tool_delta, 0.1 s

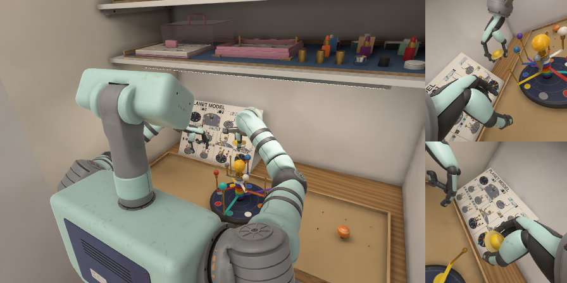R 74 533 944, -11 99 11, 5 -11 99, 27, tips 13 18 104, 20 61 105, 5 55 105. L -84 542 946, 8 98 -15, -89 0 -46, 32, tips 13 -9 105, 13 -69 105, 5 -36 63. Base. Camera 737, -3 48 88, 100 6 0

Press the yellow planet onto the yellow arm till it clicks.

R521487511500500500486t501508499i499495499m500498499 L500500500500500500500t500500500i500500500m500500500 B500500500
